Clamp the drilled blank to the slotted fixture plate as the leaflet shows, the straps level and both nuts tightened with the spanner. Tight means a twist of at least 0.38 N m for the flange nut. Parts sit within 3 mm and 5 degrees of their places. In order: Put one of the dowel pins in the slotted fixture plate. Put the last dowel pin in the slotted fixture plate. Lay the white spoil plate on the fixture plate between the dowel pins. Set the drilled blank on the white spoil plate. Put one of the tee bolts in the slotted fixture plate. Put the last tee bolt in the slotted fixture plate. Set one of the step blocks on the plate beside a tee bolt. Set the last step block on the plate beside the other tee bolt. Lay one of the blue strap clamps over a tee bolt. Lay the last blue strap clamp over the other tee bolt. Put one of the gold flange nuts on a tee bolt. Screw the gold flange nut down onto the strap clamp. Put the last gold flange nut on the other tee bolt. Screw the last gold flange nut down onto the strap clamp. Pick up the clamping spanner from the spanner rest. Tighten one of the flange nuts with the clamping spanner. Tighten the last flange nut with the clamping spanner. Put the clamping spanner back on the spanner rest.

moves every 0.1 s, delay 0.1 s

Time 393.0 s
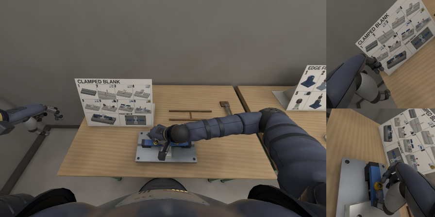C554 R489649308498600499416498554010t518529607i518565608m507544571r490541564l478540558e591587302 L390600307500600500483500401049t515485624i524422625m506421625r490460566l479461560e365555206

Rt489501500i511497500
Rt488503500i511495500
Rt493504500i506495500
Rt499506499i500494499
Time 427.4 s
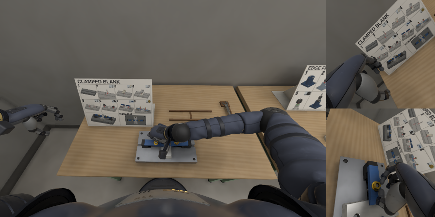C554 R490648309498600499416498555002t515534606i519559607m507545570r490542562l479541556e591586302 L390600307500600500483500401049t515485624i524422625m506421625r490460566l479461560e365555206

Rt504496501i499505501
Rt504494501i499509501
Rt503494500
Rt497497500i503504500
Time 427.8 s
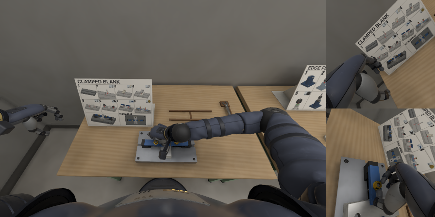C554 R490648309498600499416498554009t519530607i518564608m507545570r490542562l479541556e591586302 L390600307500600500483500401049t515485624i524422625m506421625r490460566l479461560e365555206

Rt490500500i508500500
Rt487502500i512496500
Rt489503500i509495500
Rt495505500i504494500
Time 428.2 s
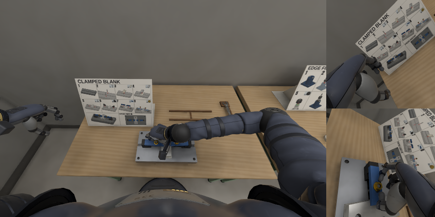C554 R490648309498600499416498554009t506530606i529563608m507545570r490542562l479541556e591586302 L390600307500600500483500401049t515485624i524422625m506421625r490460566l479461560e365555206

Rt502507499i498493498
Rt505508499i495492498
Rt506506499
Rt505503499
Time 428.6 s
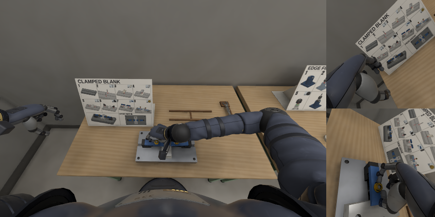C554 R490648309498600499416498554001t507535607i528559609m507545570r490542562l479541556e591586302 L390600307500600500483500401049t515485624i524422625m506421625r490460566l479461560e365555206

Ri496496497
Rt506502498i495496497
Rt507502498i495496497
Rt508503498i495496497
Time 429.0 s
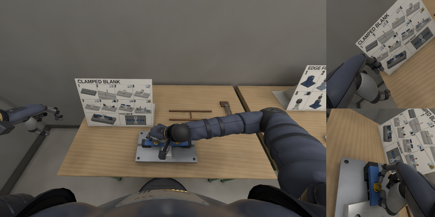C554 R490648309498600499416498554003t510534606i525560609m507545570r490542562l479541556e591586302 L390600307500600500483500401049t515485624i524422625m506421625r490460566l479461560e365555206

Rt508503498i496496497
Rt508503498i496496497
hold
R498499497t504496501i498503501
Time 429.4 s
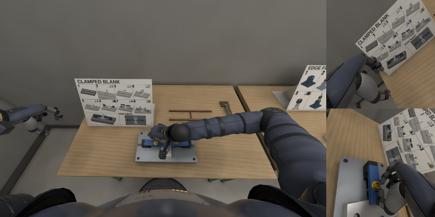C554 R490648309498600499416499554003t516534606i518559607m507545570r490542562l479541556e591586302 L390600307500600500483500401049t515485624i524422625m506421625r490460566l479461560e365555206

Rt504495501i499507502
Rt503495500i499508501
Rt499497500i501505500
Rt493499500i507501500
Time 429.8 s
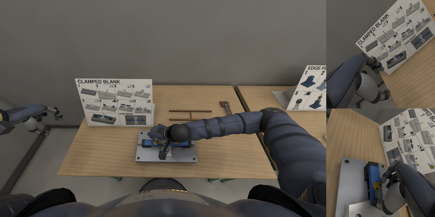C554 R490648309498600499416498554012t519529606i518566608m507545570r490542562l479541556e591586302 L390600307501600500483500401049t515485624i524422625m506421625r490460566l479461560e365555206

Rt488501500i511498500
Rt487503500i511495500
Rt492504500i506495499
Rt499506500i500493499
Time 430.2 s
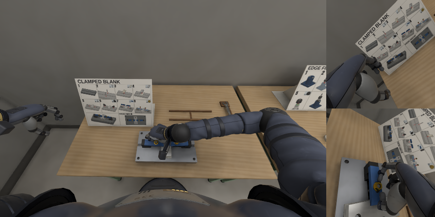C554 R490648309498600499416498554008t505531606i530563608m507545570r490542562l479541556e591586302 L390600307500600500483500401049t515485624i524422625m506421625r490460566l479461560e365555206

Rt505508499i496492498
Rt505508498i495492498
Rt505504499i497496498
Ri497497498
